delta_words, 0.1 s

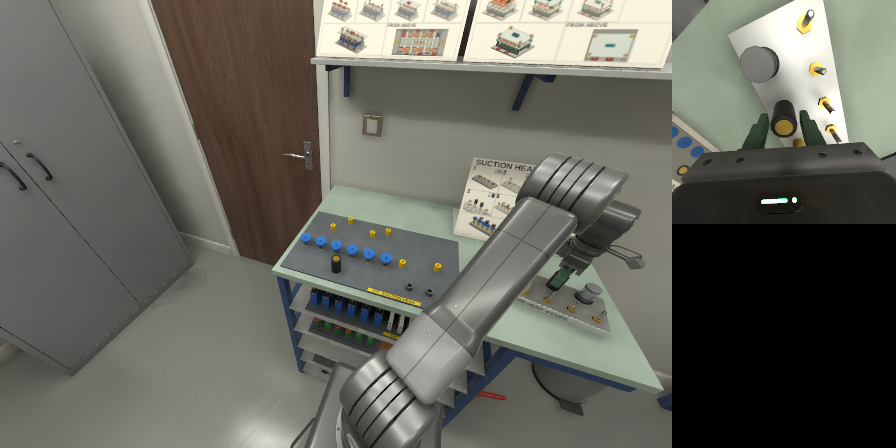R 656 582 469, 0 100 0, -76 0 -65, 44. Base. Camera 1533, 0 63 78, 100 0 0

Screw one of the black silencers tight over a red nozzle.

R left 1 ccw 27
